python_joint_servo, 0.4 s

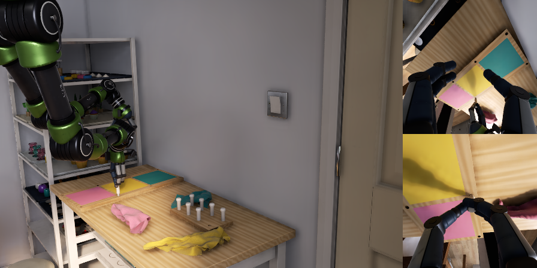R joints -38 14 77 33 -69 123, 445 142 853, -3 -1 -100, 0 -100 1, 0, tips 0 -12 145, 12 -4 141, -12 14 146. L joints 24 23 87 -143 92 -62, 602 382 983, 0 0 -100, 70 -71 0, 50, tips 0 34 145, 12 -33 146, -12 -33 146. Torso joints 721. Base. Camera -204 -1303 1383, 59 78 -21, 80 -60 -3
right.servo_j([-0.668, 0.247, 1.345, 0.585, -1.199, 2.146])
right.gripper.move(0.000)
right.move_thumb(0.000, -0.012, 0.145)
right.move_index(0.012, -0.004, 0.141)
right.move_middle(-0.012, 0.014, 0.146)
left.servo_j([0.421, 0.393, 1.513, -2.495, 1.606, -1.086])
left.gripper.move(0.050)
left.move_thumb(0.000, 0.034, 0.145)
left.move_index(0.012, -0.033, 0.146)
left.move_middle(-0.012, -0.033, 0.146)
torso.move(0.721)
base.move(0.000, 0.000, 0.000)

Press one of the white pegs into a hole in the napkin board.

right.servo_j([-0.667, 0.246, 1.341, 0.586, -1.195, 2.142])
right.move_thumb(0.000, 0.007, 0.136)
right.move_index(0.012, -0.008, 0.139)
right.move_middle(-0.012, -0.013, 0.133)
